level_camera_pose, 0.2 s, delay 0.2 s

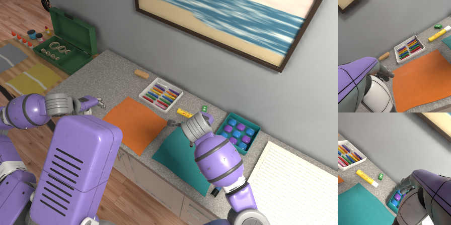R 115 747 445, 0 100 0, 44 0 90, 96, tips 15 -12 123, 21 106 124, 4 106 125, -13 107 122. L -305 788 542, 0 100 0, -44 0 -90, 96, tips 15 12 123, 21 -106 124, 4 -106 125, -13 -107 122. Base. Camera 1013, 1 81 58, 100 -1 0
R529687361500600500544500590096t500500500i500500500m500500500r500500500 L424697386500600500456500410096t500500500i500500500m500500500r500500500 B500500500

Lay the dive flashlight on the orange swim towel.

B527446501
